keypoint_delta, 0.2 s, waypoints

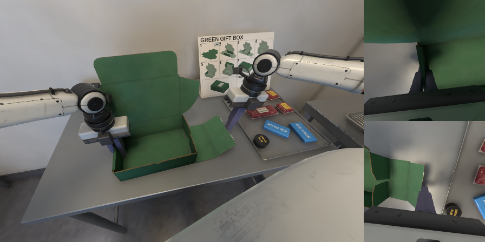R 190 432 375, -17 98 -4, 95 18 25, 0. L -228 471 272, -1 100 0, 97 1 26, 9. Base. Head -27 47. Camera 493, 0 73 68, 100 0 0

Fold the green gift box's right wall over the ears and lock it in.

R492492498483494494491499497 L505503501486500496502500500 B500500500
